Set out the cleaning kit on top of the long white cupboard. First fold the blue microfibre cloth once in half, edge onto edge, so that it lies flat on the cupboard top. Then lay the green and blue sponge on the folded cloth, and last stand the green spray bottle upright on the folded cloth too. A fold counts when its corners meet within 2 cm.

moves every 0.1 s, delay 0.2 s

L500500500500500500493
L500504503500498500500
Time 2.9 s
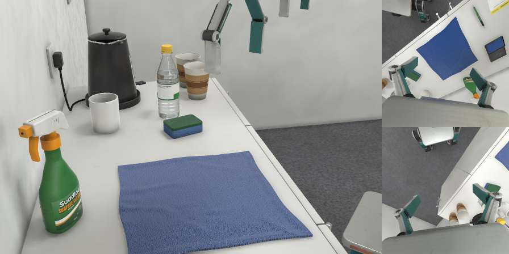C525 R573548542500600500443500418144e644491586 L519549422500600500443500418144e580488364

L501509508500496500476
L503520517499490500500
L504531527499485500480
L505540535499480500500
L505545539499478501476e479493526
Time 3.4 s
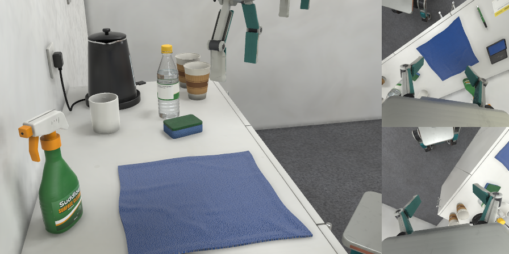C525 R573548541500600500443500418144e644491586 L519553425500600499449499414116e579488365

L506547541499477501500e474498527
L507549542499477501476e469506526
L507549542500476501500e468507529
L506549543500476501476e466510531
L506548542500476501500e464514533
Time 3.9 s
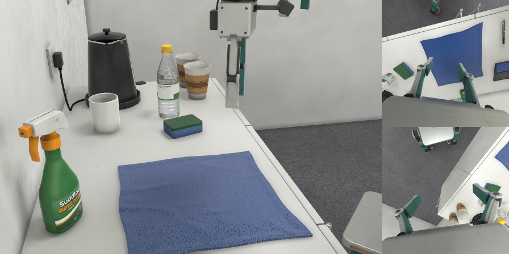C525 R573548541500600500443500418144e644491586 L521572442500600496478496402064e569485376

L506548542500476501481e462521532
L506547539500477501500e465522532
L505545534500479501500e468524528
L504543525501485500500e474523522
L502543516501491500500e478523517
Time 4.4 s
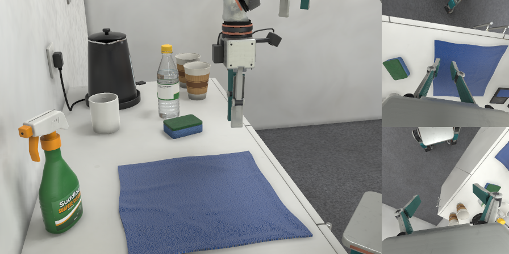C525 R572548542500600500443500418144e644491586 L524592459501600494512494401032e554490391

L501540509
L500534504
L500523502
hold
hold
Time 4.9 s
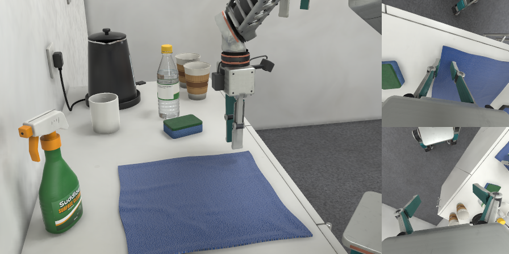C525 R572548542500600500443500418144e644491586 L524609465502600494523494403032e545499399

hold
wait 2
L501502500
L502505500
L502507500
L502507501
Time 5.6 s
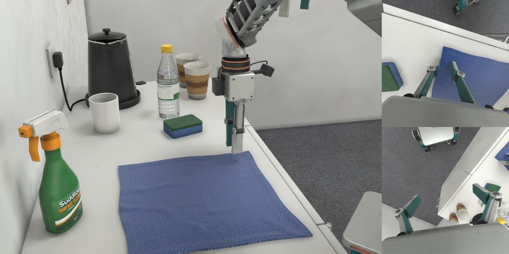C525 R573548542500600500443500418144e644491586 L524611465501600495523495403032e544500400

L502506501
L502506501
L501506500
L500507500
L500507500
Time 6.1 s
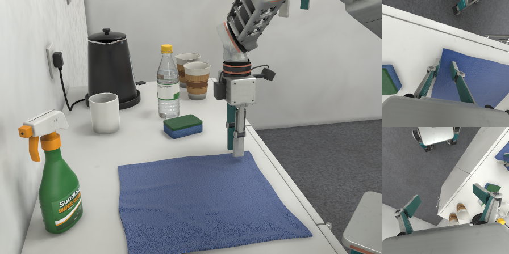C525 R573548542500600500443500418144e644491586 L525613465501600495523495403032e543501401

L500507500
L500507500
L500507500
L500500500
hold
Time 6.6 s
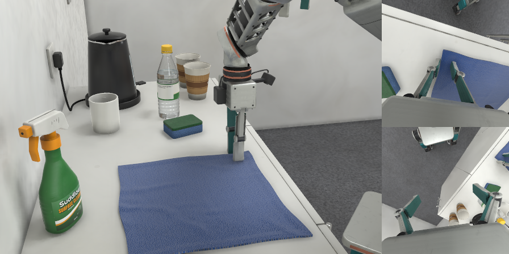C525 R573548542500600500443500418144e644491586 L525616465501600495523495403032e542502402

hold
hold
hold
hold
hold
L500502498
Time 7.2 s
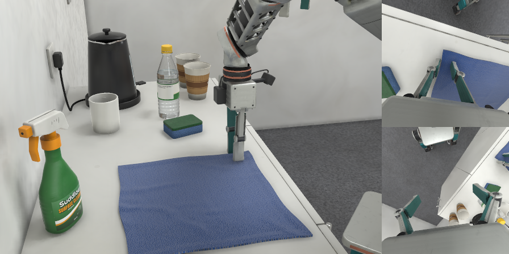C525 R573548542500600500443500418144e644491586 L525616465501600495523494403032e542502402

L501504497500500500490
L501504496
L501503495500500500490
L501503494
L501503494
L501503494500500500490
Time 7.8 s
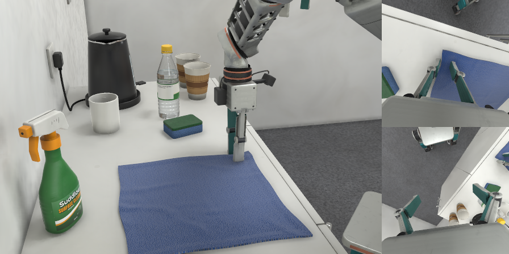C525 R573548542500600500443500418144e644491586 L526616464501600495523494403031e542502401

L501503495500500500490
L501503495500500500491
L501501495501500500494
L500495493501500500495
L498487491502500500500
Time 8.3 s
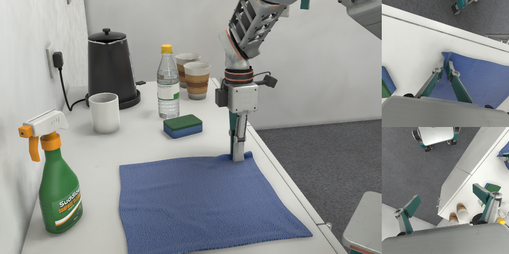C525 R573548542500600500443500418144e644491586 L526617462501600495523495403009e543502399

L494473484504501501500
L492460477505501501500
L491453468e527501445
L492453463e529501449
L494456458e530503453
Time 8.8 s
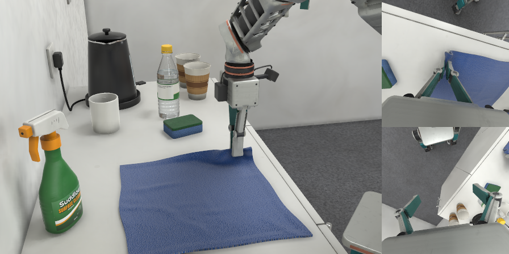C525 R573548542500600500443500418144e644491586 L525609457500600499522499403005e548501388

L497459455e531504456
L503463452
L507468452
L510477459
L509484468
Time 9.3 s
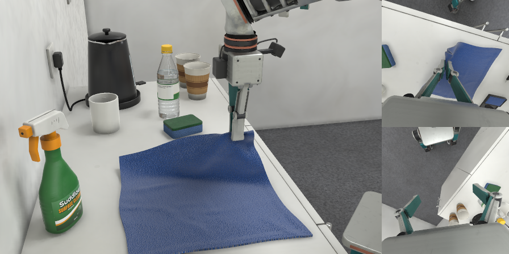C525 R573548542500600500443500418144e644491586 L523591440500600502522502402005e561504366

L506492480
L503496489
hold
hold
hold
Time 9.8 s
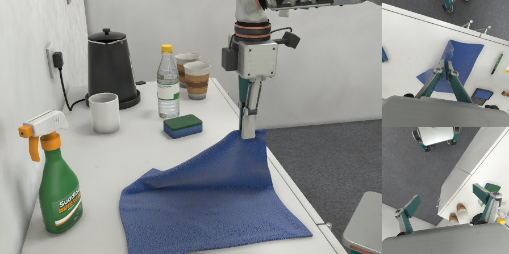C525 R573548542500600500443500418144e644491586 L526584428500600501522501402005e571506357

hold
L503500494
L507501487
L514504474
L520509463
L523518457
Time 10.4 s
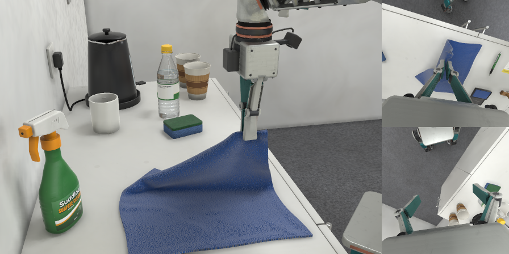C525 R572548542500600500443500418144e644491586 L527584426500600500522500402005e572506355

L523526457
L521534460e535504482
L518539463e530506484
L514539470
L511537477
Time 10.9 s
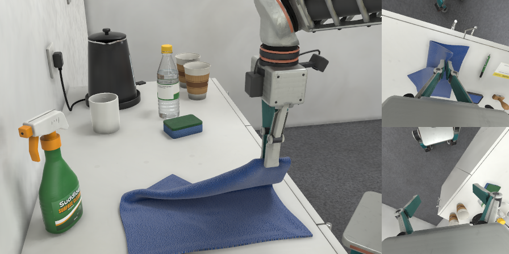C525 R573548542500600500443500418144e644491586 L536592410500600501522501402005e588507346

L508534484
L506532487
L504527490
L503521493500501501519
L502513496
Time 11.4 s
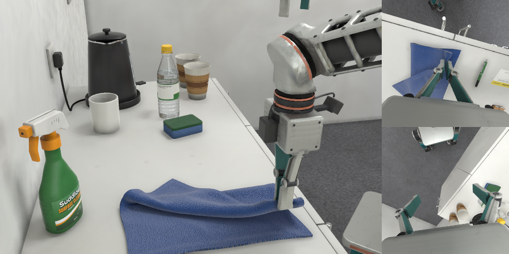C525 R573548542500600500443500418144e644491586 L540607400500600500522500402005e594510343

L501508498e500505498
L500503499500500500500
hold
hold
hold
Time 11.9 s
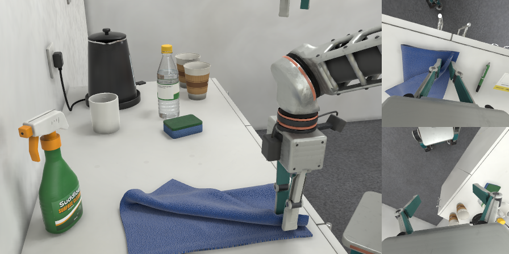C525 R573548542500600500443500418144e644491586 L541613398500600500521500402024e594512342

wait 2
L501499493500500500508
L503496486
L504484481
L502470484
L492460500e510487503
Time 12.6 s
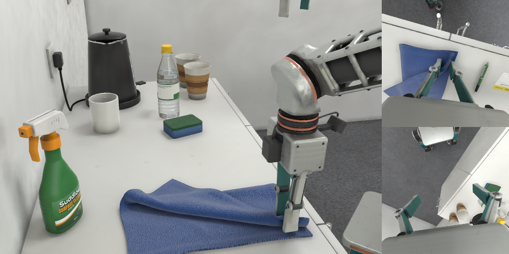C525 R572548542500600500443500418144e644491586 L542613396500600500521500402027e595511342

L480459518e487494507
L464471531499500499500e459506510
L452486538e440519514
L445497541498500499500e430534516
L444502541e431545518
